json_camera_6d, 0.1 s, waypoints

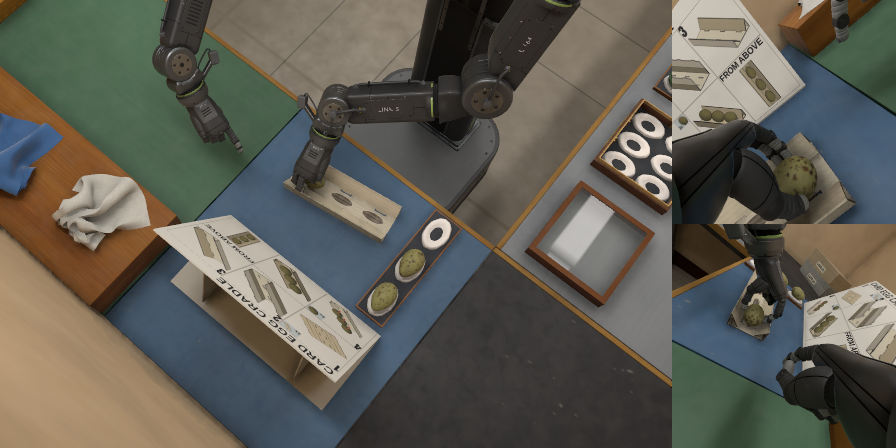R -245 -192 1459, 0 31 95, 59 77 -25, 0, tips 27 66 79, 24 92 102, 5 34 54, -8 32 49, -18 31 46. L -62 -108 1490, -1 31 95, 52 -81 27, 39, tips 13 -12 105, 20 -64 105, 5 -64 105, -9 -36 47, -18 -35 43. Base. Camera 1419, 1 -31 -95
{"right": {"position": [-0.245, -0.192, 1.459], "rotation": [0.806, -0.563, 0.186, 0.593, 0.766, -0.249], "gripper": 0.000, "thumb": [0.027, 0.066, 0.079], "index": [0.024, 0.092, 0.102], "middle": [0.005, 0.034, 0.054], "ring": [-0.008, 0.032, 0.049], "little": [-0.018, 0.031, 0.046]}, "left": {"position": [-0.062, -0.108, 1.490], "rotation": [-0.854, -0.498, 0.154, 0.521, -0.810, 0.268], "gripper": 0.039, "thumb": [0.013, -0.012, 0.105], "index": [0.020, -0.064, 0.105], "middle": [0.005, -0.064, 0.105], "ring": [-0.009, -0.036, 0.047], "little": [-0.018, -0.035, 0.043]}, "base": [0.000, 0.000, 0.000]}

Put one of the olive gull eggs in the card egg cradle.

{"right": {"position": [-0.245, -0.191, 1.459], "rotation": [0.806, -0.563, 0.186, 0.593, 0.766, -0.248], "gripper": 0.000, "thumb": [0.027, 0.066, 0.079], "index": [0.024, 0.092, 0.102], "middle": [0.005, 0.033, 0.054], "ring": [-0.008, 0.031, 0.050], "little": [-0.018, 0.032, 0.045]}, "left": {"position": [-0.062, -0.108, 1.491], "rotation": [-0.854, -0.497, 0.155, 0.520, -0.811, 0.268], "gripper": 0.025, "thumb": [0.013, -0.015, 0.105], "index": [0.020, -0.063, 0.105], "middle": [0.005, -0.063, 0.105], "ring": [-0.009, -0.036, 0.047], "little": [-0.018, -0.035, 0.043]}, "base": [0.001, 0.000, -0.001]}
